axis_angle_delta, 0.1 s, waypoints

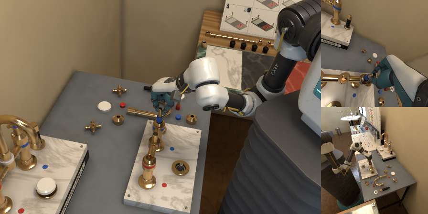R 287 -348 199, 1 -2 -100, 45 -89 2, 0, tips 15 36 124, 16 57 125, 7 45 63, -10 43 56, -22 42 51. Base. Camera 701 304 938, -39 -62 -69, -88 46 8

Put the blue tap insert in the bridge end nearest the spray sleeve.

position: -0.1 0.0 -0.2; rotation: 0.99 -0.11 0.01 0.4; gripper: 0.0; thumb: 0.2 1.1 -0.3; index: 0.1 -0.9 -0.3; middle: 0.0 0.0 0.0; ring: 0.0 0.0 0.0; little: 0.1 -0.1 0.1
base: 0.0 -0.1 0.0
